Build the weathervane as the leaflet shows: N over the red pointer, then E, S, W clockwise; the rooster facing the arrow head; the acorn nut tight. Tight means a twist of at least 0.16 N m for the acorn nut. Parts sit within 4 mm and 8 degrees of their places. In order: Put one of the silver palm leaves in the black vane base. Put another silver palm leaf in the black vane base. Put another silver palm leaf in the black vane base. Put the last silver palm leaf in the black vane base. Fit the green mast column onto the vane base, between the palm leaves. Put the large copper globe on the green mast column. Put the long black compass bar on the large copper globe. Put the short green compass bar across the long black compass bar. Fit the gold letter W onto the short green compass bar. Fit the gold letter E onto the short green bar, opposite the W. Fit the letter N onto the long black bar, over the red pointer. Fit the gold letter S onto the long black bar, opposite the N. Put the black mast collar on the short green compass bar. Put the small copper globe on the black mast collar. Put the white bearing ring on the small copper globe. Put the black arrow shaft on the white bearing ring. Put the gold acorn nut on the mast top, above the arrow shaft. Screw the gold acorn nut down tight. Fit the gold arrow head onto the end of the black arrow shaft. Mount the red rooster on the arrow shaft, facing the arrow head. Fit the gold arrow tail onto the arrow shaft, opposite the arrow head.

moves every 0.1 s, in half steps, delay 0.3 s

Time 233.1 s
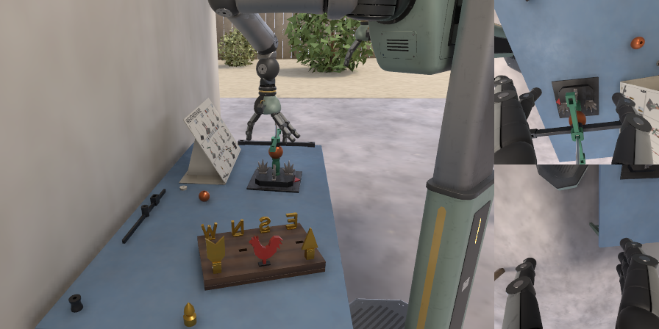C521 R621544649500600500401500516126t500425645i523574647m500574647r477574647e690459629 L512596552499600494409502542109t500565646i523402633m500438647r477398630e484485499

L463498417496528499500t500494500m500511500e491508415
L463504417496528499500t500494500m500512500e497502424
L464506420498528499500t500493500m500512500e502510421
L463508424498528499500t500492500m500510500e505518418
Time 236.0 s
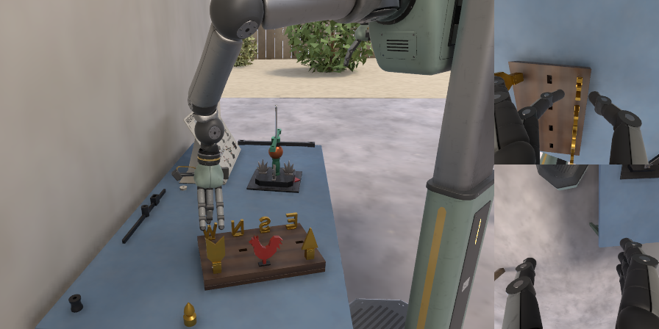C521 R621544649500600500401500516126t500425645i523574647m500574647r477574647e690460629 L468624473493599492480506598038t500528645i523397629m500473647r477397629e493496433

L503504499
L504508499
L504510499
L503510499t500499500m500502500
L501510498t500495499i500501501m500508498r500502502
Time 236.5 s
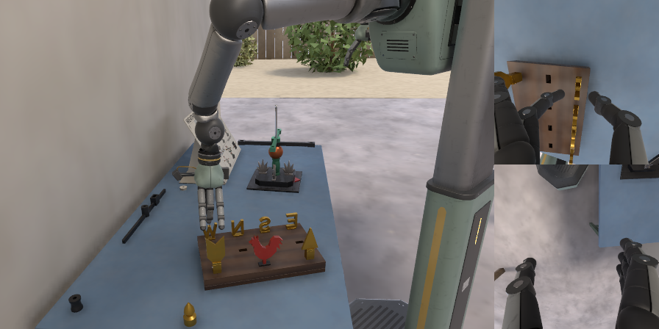C521 R621544649500600500401500516126t500425645i523574647m500574647r477574647e690460629 L468625473493599492480507598036t500528645i523397629m500474647r477397629e493497434

L501510498t500499500i500501500m500502500r500500499
L503510499i500500499m500499500
L503510499i500499499m500497501r500499499
L503510499
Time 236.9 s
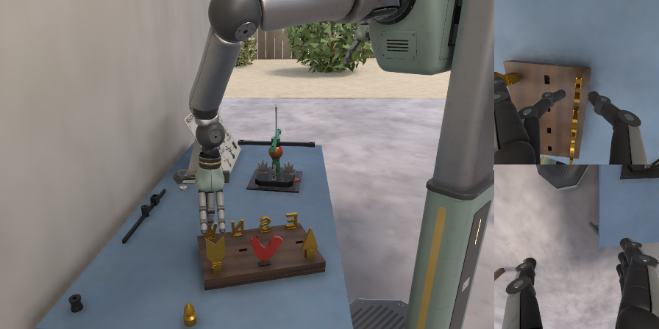C521 R621544649500600500401500516126t500425645i523574647m500574647r477574647e690460629 L468627473493599492480507598030t500526645i523398629m500478646r477398630e492498435

L503508499r500497498
L503508499r500497497
L501510498r500499498
L503510499t500499500r500499499
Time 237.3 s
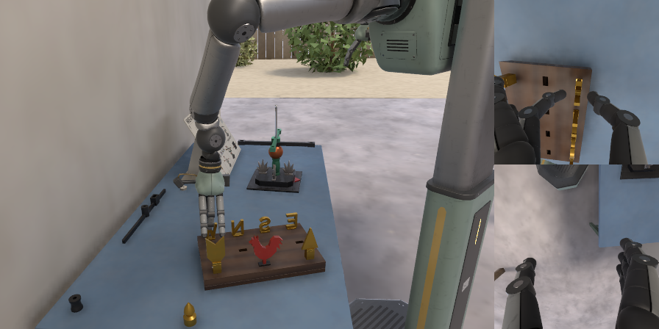C521 R621544649500600500401500516126t500425645i523574647m500574647r477574647e690460629 L468630473493599492480507598033t500526645i523397628m500476647r477399631e492499437

L503510499
L501510498
L501508498
L502508501
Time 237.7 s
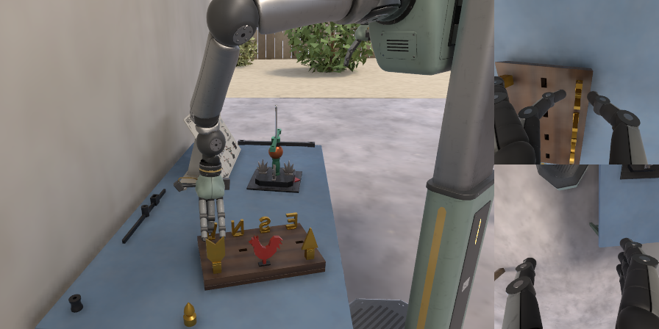C521 R621544649500600500401500516126t500425645i523574647m500574647r477574647e690460629 L468632473493599492480507598033t500526645i523397629m500476647r477397629e491500438

hold
L503500499
hold
hold
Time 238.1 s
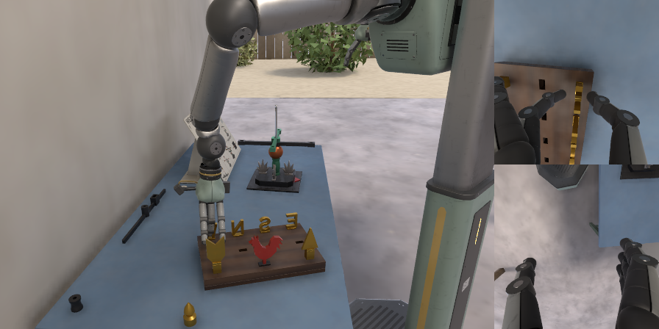C521 R621544649500600500401500516126t500425645i523574647m500574647r477574647e690460629 L468635473493599492480507598032t500525645i523397629m500476647r477397629e491501440

Lt500499500m500502500
Lt500495500m500505500
Lm500505500
Lt500495500m500505500
Lt500495500m500505500
Lt500496500m500505500
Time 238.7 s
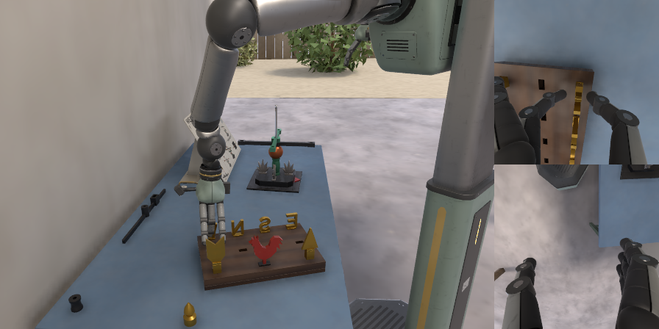C521 R621544649500600500401500516126t500425645i523574647m500574647r477574647e690460629 L468635473493599492480507598027t500523645i523397629m500479647r477397629e491501439

Lt500496500m500505500
Lt500496500m500505500
Lt500496500m500505500
Lt500496500m500505500
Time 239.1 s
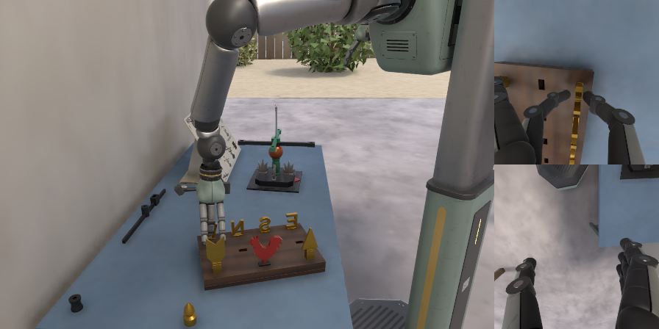C521 R621544649500600500401500516126t500425645i523574647m500574647r477574647e690460629 L468635473493599492480507598016t500518645i523397629m500484647r477397629e491501439

Lt500496500m500505500
Lt500499500m500502499
Lt500494497i500503503m500511495r500503502
Lt500488494i500506505m500520489r500506505
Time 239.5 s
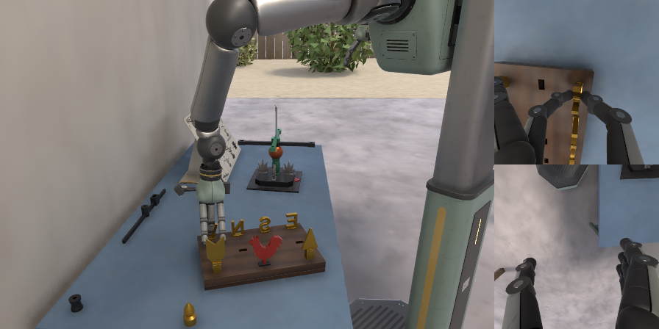C521 R621544649500600500401500516126t500425645i523574647m500574647r477574647e690460629 L468635473493599492480506598007t500514645i523397629m500489647r477397629e491501439

Lt500484492i500506505m500525486r500506505
Li500506505m500523487r500506505
Li500506505m500524488r500506505
Li500506505r500507505
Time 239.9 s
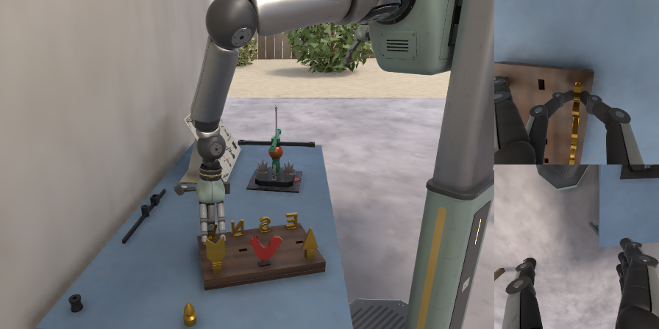C521 R621544649500600500401500516126t500425645i523574647m500574647r477574647e690460629 L468635473493599492480507598004t500513644i523402633m500491646r477402633e491501439

Li500507505r500507504
Li500504503r500507504
L502492501r500507504
L502484501i500501501r500507504
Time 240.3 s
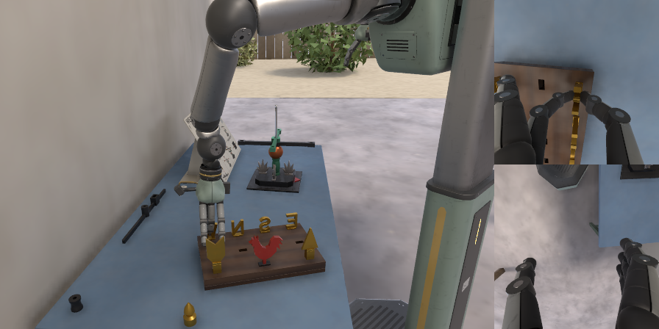C521 R621544649500600500401500516126t500425645i523574647m500574647r477574647e690460629 L468635473493599492480507598004t500513644i523409638m500491646r477410639e491501439

L502472501r500507504
L502458501
L502444507500502500500
L505436518500504500500
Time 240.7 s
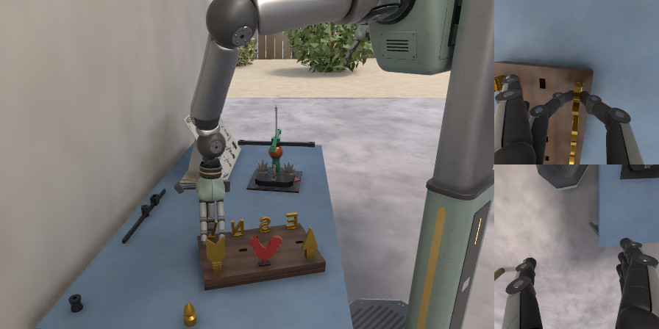C521 R621544649500600500401500516126t500425645i523574647m500574647r477574647e690460629 L468632473493599492480506598004t500513644i523411640m500491646r477418643e491500438

L510440543500508500500
L513448565500510500500
L514454578500512500500
L514458582500514500500
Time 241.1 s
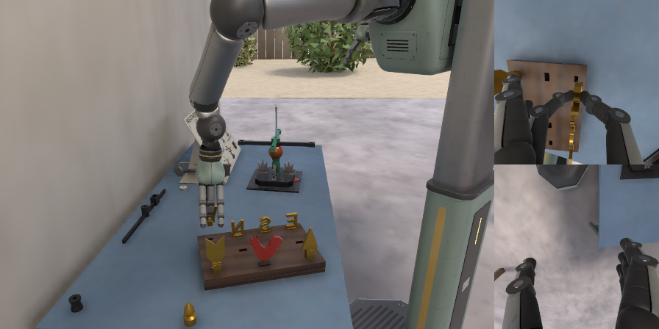C521 R621544649500600500401500517126t500425645i523574647m500574647r477574647e690460629 L469619478492599493483506598004t500513644i523411640m500491646r477421645e493496433

L516460578498514499500
L516460578500514500500e476494557
L517460581501514498500e475488561
L516458583501514498500
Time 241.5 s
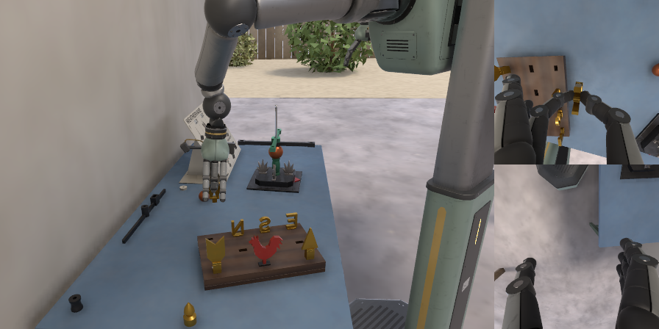C521 R621544649500600500401500516126t500425645i523574647m500574647r477574647e690460629 L472610496491599493493506600004t500513644i523411640m500491646r477421645e489495441

L516458583500516500500
L518460583500518500500
L516468583500520500500
L516472584500524500500
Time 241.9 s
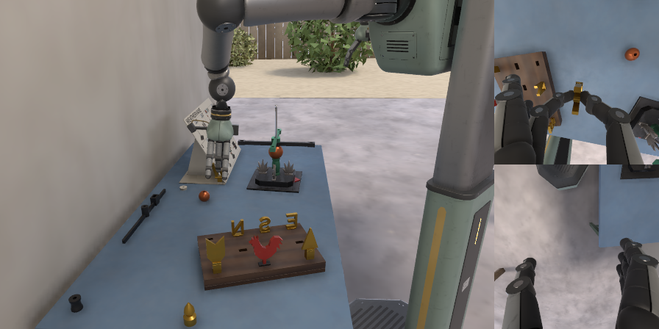C521 R621544649500600500401500516126t500425645i523574647m500574647r477574647e690460628 L475601514491599495505506600004t500513644i523411640m500491646r477421645e484493454

L513476586500528500500
L511478585500530500500
L514480584500530500500
L518480585500530500500
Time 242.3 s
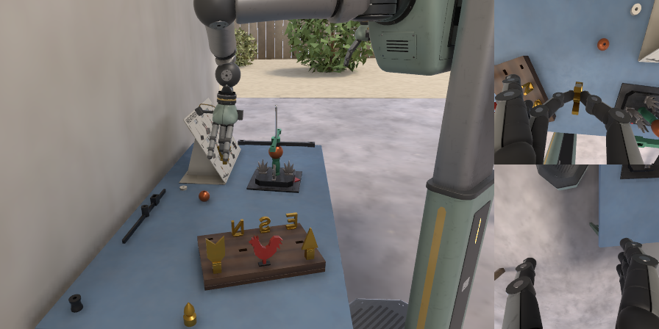C521 R621544649500600500401500516126t500425645i523574647m500574647r477574647e690460628 L478595533490599496523506597004t500513644i523411640m500491646r477421645e482492470

L519480586502530501500
L519480588502530501500
L515480586500532500500
L513480586500532500500
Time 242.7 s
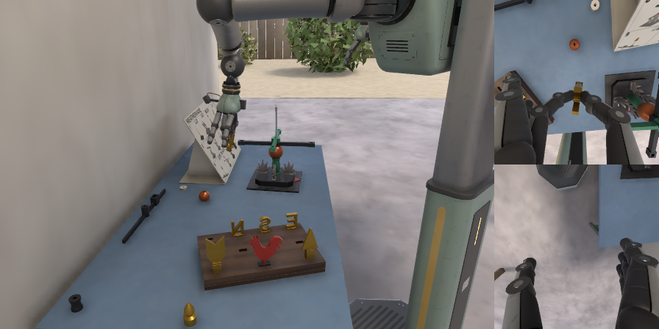C521 R621544649500600500401500516126t500425645i523574647m500574647r477574647e690460628 L481591552490599498545506589004t500513644i523411640m500491646r477421645e482490487

L514480588502532501500e521486580
L517482587502532501500e527486582
Re495500503 L518482583502530501500
L521484580500530500500e535494576
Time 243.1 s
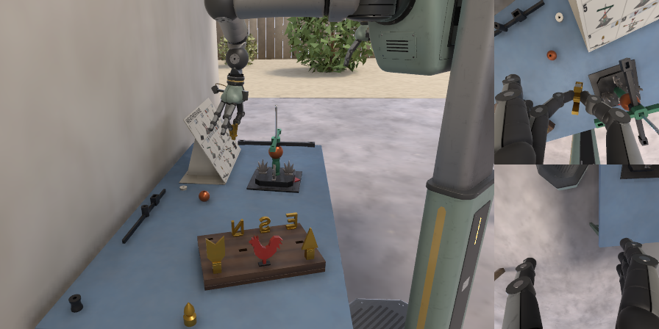C521 R621544649500600500401500516126t500425645i523574647m500574647r477574647e690459629 L484587572490599501565506576004t500513644i523411640m500491646r477421645e486488504

L525482575499534502500
L529480568501534503500
L537490557499532502500
L538494552499532502500
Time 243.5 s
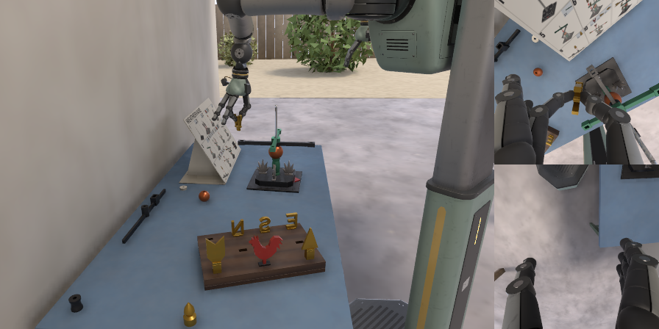C521 R621544649500600500401500516126t500425645i523574647m500574647r477574647e690459629 L489583591490599503581506558004t500513644i523411640m500491646r477421645e493485520

L541496548501532503500
L542498547500532500500
L543498545499532502500
L545498545499532502500
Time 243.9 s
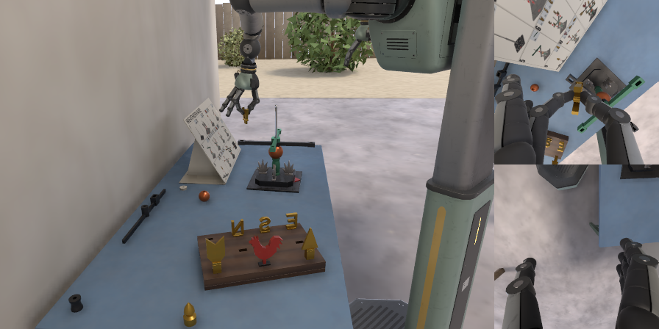C521 R621544649500600500401500516126t500425645i523574647m500574647r477574647e690459629 L497582604490599505593508536004t500513644i523411640m500491646r477421645e501484531

L549500545499534502500
L555502540501534503500
L568504523502532501500
L579508510500530500500
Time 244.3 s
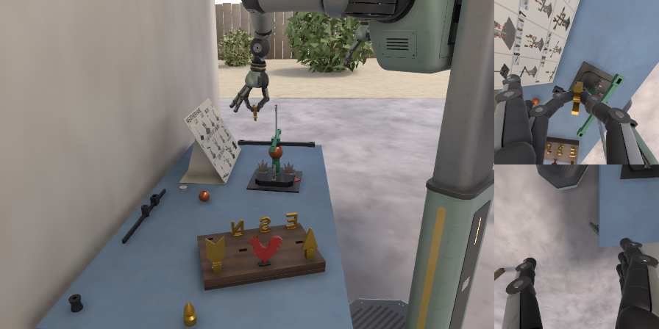C521 R621544649500600500401500516126t500425645i523574647m500574647r477574647e690459629 L507582615490599506599509511004t500513644i523411640m500491646r477421645e510484541

L576514498500526500500
L566520491500520500500
L545526491500512500500
L523532494501506498500
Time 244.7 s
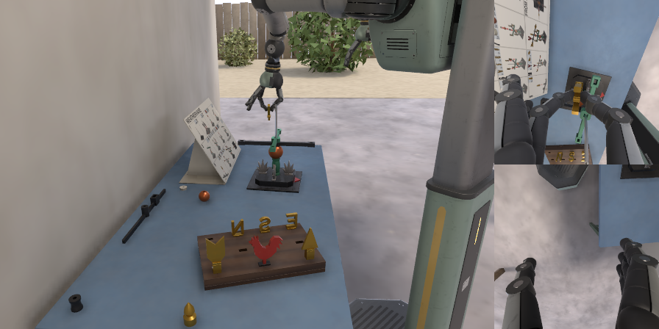C521 R621544649500600500401500516126t500425645i523574647m500574647r477574647e690459629 L523585619491599509599510489004t500513644i523411640m500491646r477421645e515484545

L508526496
L499516496
hold
L499500496
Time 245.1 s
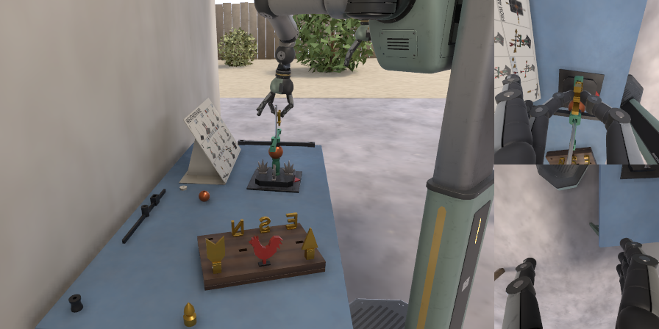C521 R621545649500600500401500516126t500425645i523574647m500574647r477574647e690459629 L530591618492599509598509483004t500513644i523411640m500491646r477421645e517488546

hold
hold
hold
hold
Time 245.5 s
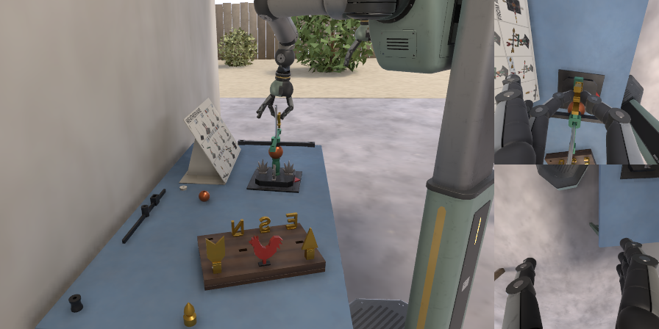C521 R621544649500600500401500516126t500425645i523574647m500574647r477574647e690459629 L529592618492599509598509483004t500513644i523411640m500491646r477421645e517489546

L497498495
hold
L497498495
hold
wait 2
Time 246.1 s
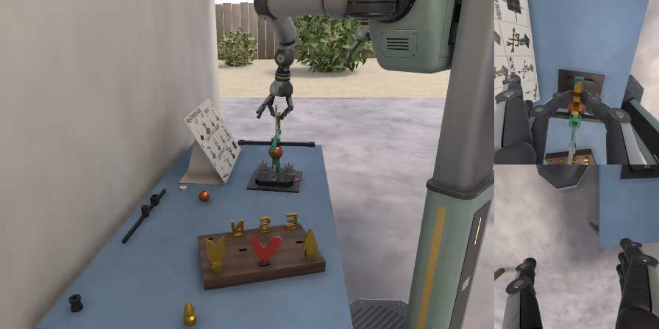C521 R621544649500600500401500516126t500425645i523574647m500574647r477574647e690459629 L529592618492599509598509483004t500513644i523411640m500491646r477421645e516489546

L501500496499502502500
L501502496
L501504498
L499504497501500503500
L499502496
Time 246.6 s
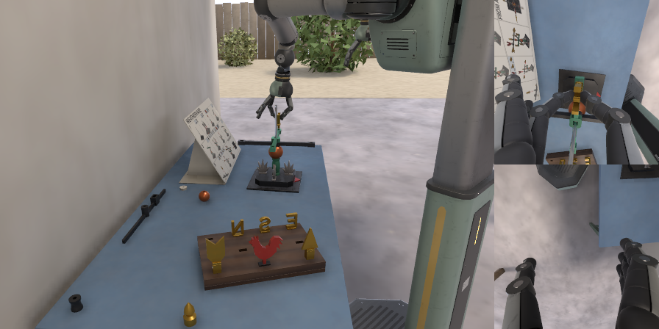C521 R621544649500600500401500516126t500425645i523574647m500574647r477574647e690459629 L529593617492599509598510482004t500513644i523411640m500491646r477421645e517489546

L501502496
L501502496
L499502496
L499502497
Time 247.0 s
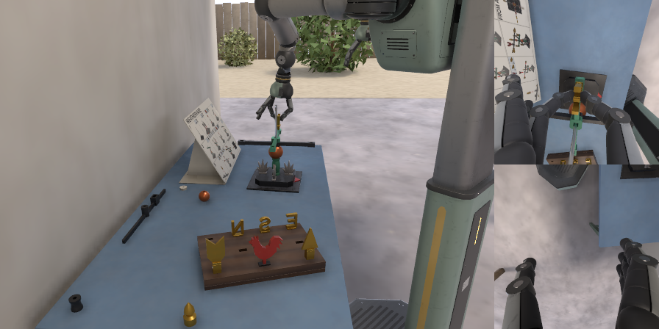C521 R621544649500600500401500517126t500425645i523574647m500574647r477574647e690459629 L529594618491599509598511482004t500513644i523411640m500491646r477421645e517489547

L499502497
L501504496
L501506496
L499506496
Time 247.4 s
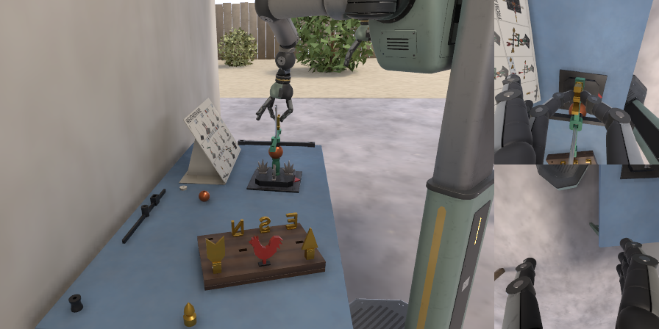C521 R621544649500600500401500516126t500425645i523574647m500574647r477574647e690459629 L529595618491599509598511482004t500513644i523411640m500491646r477421645e517490547

L499506496
L499506496
L501504498
L501502498
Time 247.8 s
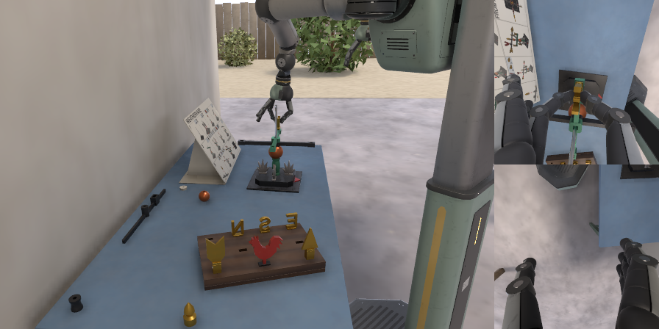C521 R621544649500600500401500516126t500425645i523574647m500574647r477574647e690459629 L529596617491599509598511482004t500513644i523411640m500491646r477421645e517491547

L501502496
L499502496
L499502496
hold
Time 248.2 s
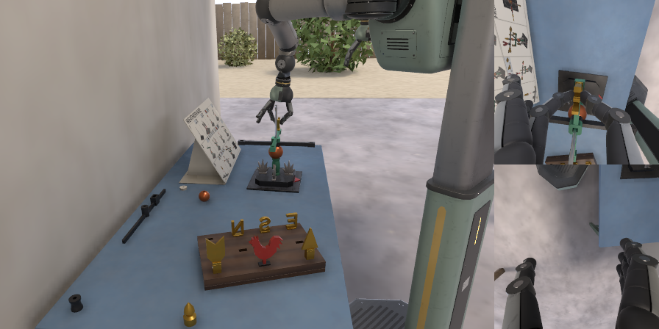C521 R621544649500600500401500516126t500425645i523574647m500574647r477574647e690459629 L529597618491599509598511482004t500513644i523411640m500491646r477421645e518492547

hold
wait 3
L499500497
L499502497
L501504496
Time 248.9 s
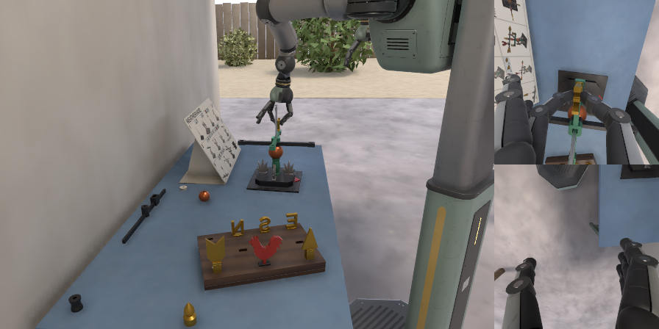C521 R621544649500600500401500516126t500425645i523574647m500574647r477574647e690459629 L529598618491599509598511482004t500513644i523411640m500491646r477421645e518492547

L499504496
L499504496
L497504495
L497506495
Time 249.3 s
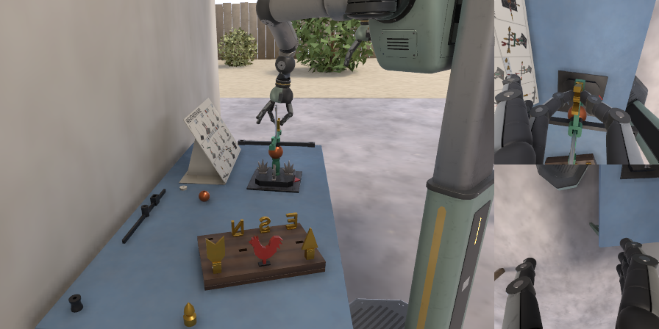C521 R621544649500600500401500516126t500425645i523574647m500574647r477574647e690459629 L529598618491599509598511482004t500513644i523411640m500491646r477421645e518492547

hold
L497496495
L497496495
hold
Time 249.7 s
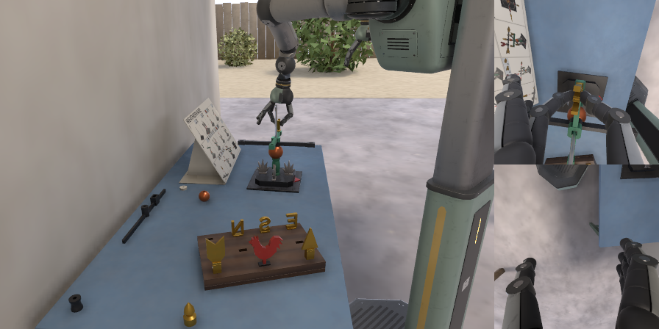C521 R621544649500600500401500517126t500425645i523574647m500574647r477574647e690459629 L529599618491599510598511482004t500512644i523411640m500491646r477421645e518493547

hold
hold
hold
Lt500493497m500513494
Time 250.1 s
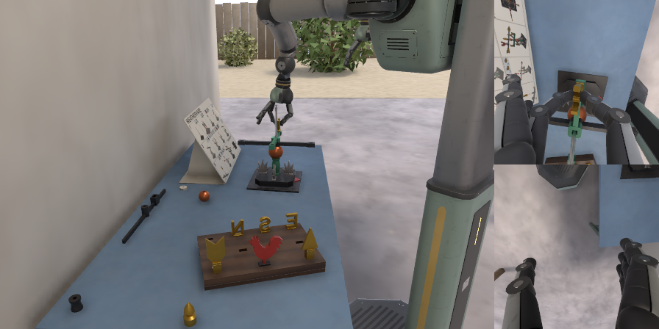C521 R621545649500600500401500516126t500425645i523574647m500574647r477574647e690459629 L529599618491599509598511482004t500512644i523411640m500491646r477421645e518493547

L497500495t500500499m500501500
Lt500501500m500499500
hold
Lt500501500m500500499
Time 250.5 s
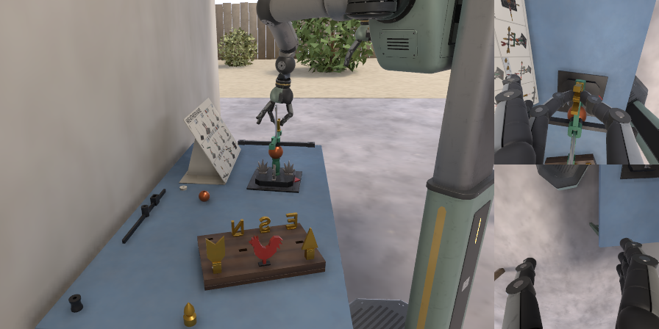C521 R621544649500600500401500516126t500425645i523574647m500574647r477574647e690459629 L529599618491599509598511482005t500513644i523411640m500490647r477421645e518492547

Lm500500499
Lt500505500i500499499m500495500r500498499
Lt500511501i500493495m500488500r500488493
Lt500514501i500490492m500486500r500484490
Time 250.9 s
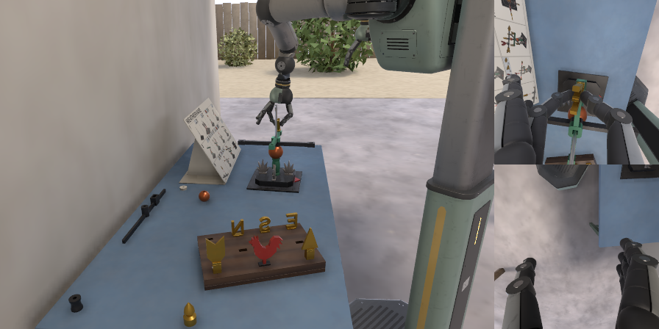C521 R621544649500600500401500516126t500425645i523574647m500574647r477574647e690459629 L529599618491599509598511482009t500515644i523411640m500489646r477421645e518493547

Lt500510501m500490500r500484489
Lt500505500i500493494r500488491
Lt500501500m500499500r500492494
Lr500495496
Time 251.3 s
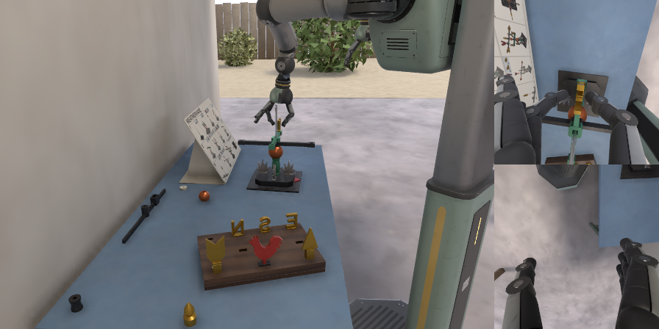C521 R621544649500600500401500516126t500425645i523574647m500574647r477574647e690459629 L529599618491599509598511482032t500526645i523405636m500476646r477407636e518493547

Lr500497498
Li500496496
hold
Li500496496
L501494496
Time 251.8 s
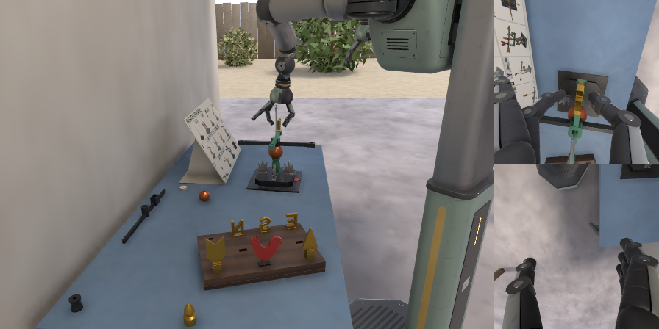C521 R621544649500600500401500516126t500425645i523574647m500574647r477574647e690459629 L529599618491599509598511482035t500527645i523401632m500475646r477397629e518493547

L501486496i500496496
L499472497499500497500m500499500
L499454496499500496500
L502436494500498494500t500501500
L507422490500494494500
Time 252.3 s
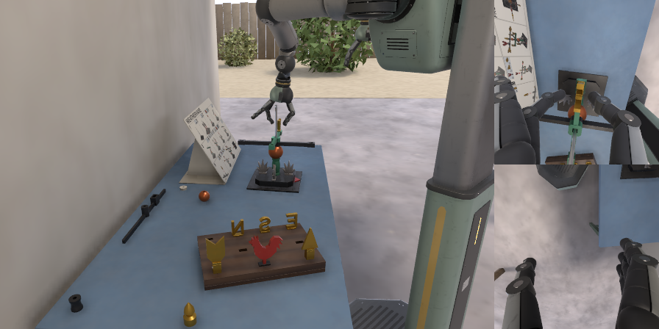C521 R621544649500600500401500516126t500425645i523574647m500574647r477574647e690459629 L529596618491599509598510482035t500527645i523401632m500475646r477398629e517491547

L519416487499488496500e499440496
L534414483501480498500e505438497
L543422478501474498500e506446495
L544428467500470500500e506446494
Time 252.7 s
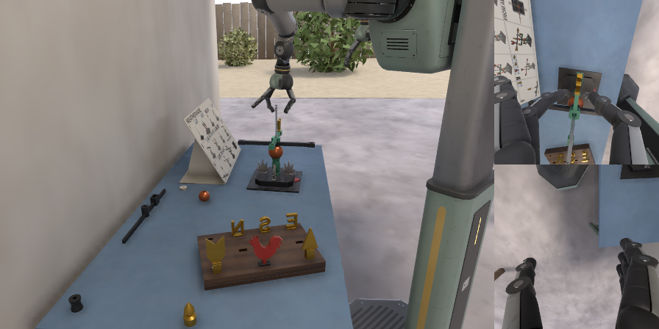C521 R621544649500600500401500516126t500425645i523574647m500574647r477574647e690459629 L531580616495599509599506487037t500528645i523401632m500474646r477398629e514480544

L536444459498468499500e507450492
L526462449498466499500e500456487
L514482442496466499500e490476484
L506494435496466499500e485480481
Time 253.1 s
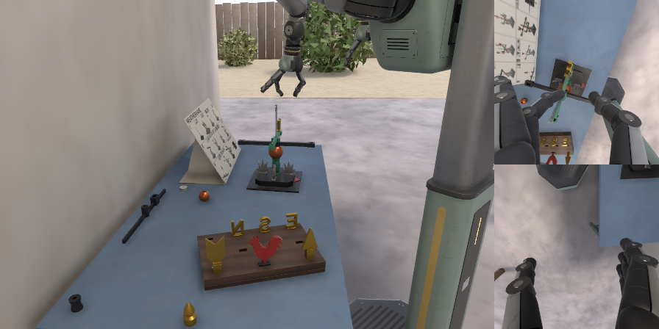C521 R621545649500600500401500516126t500425645i523574647m500574647r477574647e690459629 L540565610493599508599506509037t500528645i523401632m500474646r477398629e515468542

L501504429496466499500e482484476
L502504427497466497500e475492473
L504504426497468497500e477494474
L504504428496466499500e483484474
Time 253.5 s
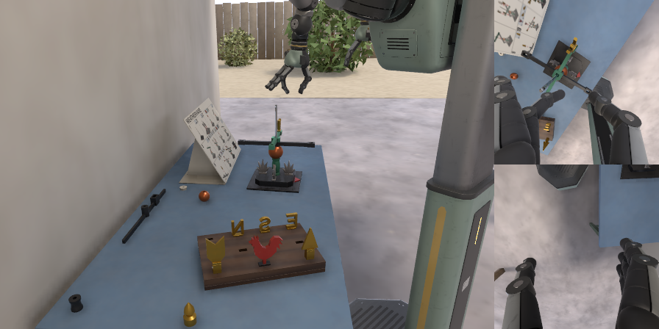C521 R621545649500600500401500516126t500425645i523574647m500574647r477574647e690459629 L542563597492600504594506534037t500528645i523401632m500474646r477398629e511462537

L502506427494466498500e481492473
L500506427495466496500e472502468
L496510425497468497500
L493518422499468497500
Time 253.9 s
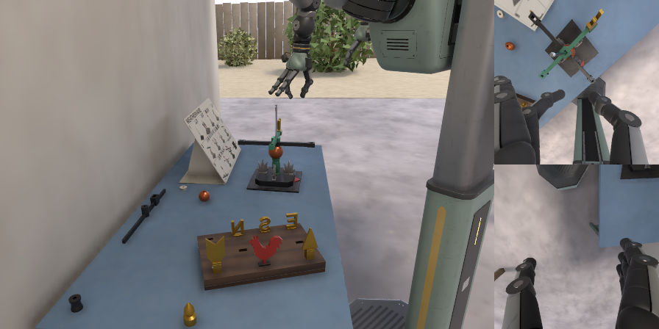C521 R621545649500600500401500516126t500425645i523574647m500574647r477574647e690460629 L542565581493600499582506557037t500528645i523401632m500474646r477398629e506460530

L488526423498468499500
L484534422498466499500
L483542421498468499500
L481548421500470500500
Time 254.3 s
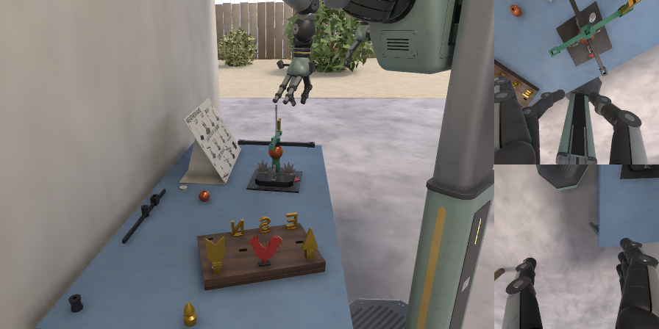C521 R621544649500600500401500516126t500425645i523574647m500574647r477574647e690459629 L541569565495600496565506576037t500528645i523401632m500474646r477398629e498463521

L480552423500470500500
L478556422499472502500
L478558424501472503500
L478556428501472503500
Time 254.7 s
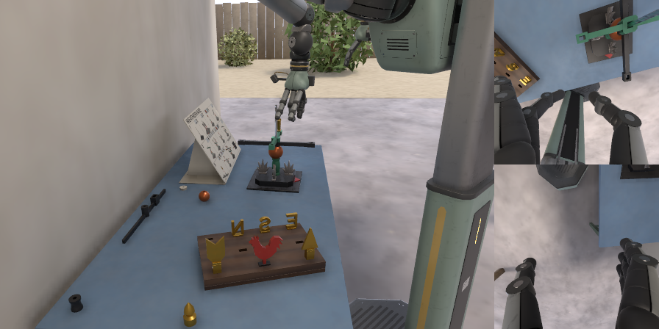C521 R621544649500600500401500516126t500425645i523574647m500574647r477574647e690460629 L537579548497600495545506589037t500528645i523401632m500474646r477398629e490471511

L479556426501472503500
L479554425501472503500
Re495498503 L482554423501474503500e483558428
L484552422501474504500e487564421
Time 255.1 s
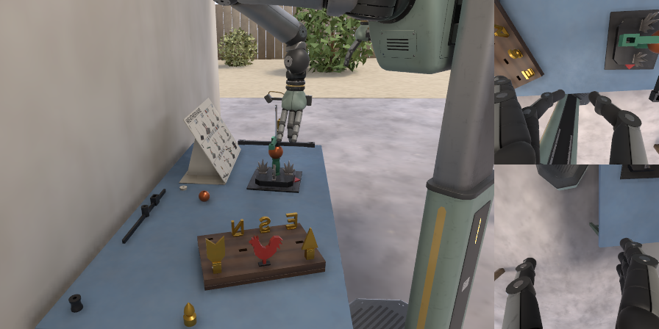C521 R621544649500600500401500516126t500425645i523574647m500574647r477574647e690460629 L532592532496600495525506597037t500528645i523401632m500474646r477398629e485481499

L488550419500474508500e493566422
L493550416500476508500e500560425
L496546417501476511500e505554424
L498542418500476513500e510550426
